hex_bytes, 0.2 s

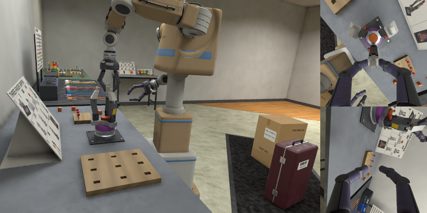R -157 260 1248, -81 43 -40, -27 -88 -39, 25, tips 0 -21 146, 0 21 146. L -237 190 1037, 0 100 -2, -100 1 10, 18, tips 0 17 145, 0 -18 145. Base. Camera 422, 2 24 97, 100 -8 0

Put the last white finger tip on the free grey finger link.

800800800800800800CBD8008008008008008008017FB84F800800800F84800800800800800800800800800
